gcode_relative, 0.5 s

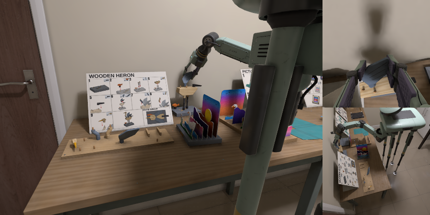R 858 17 242, 60 22 -77, -5 -95 -31, 44. Base. Camera -156 398 364, 93 -19 -31, -20 -98 1

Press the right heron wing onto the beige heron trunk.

G91 G1 X-0.2 Y-0.6 Z-11.1 A0.0 B0.0 C0.0 S35.7
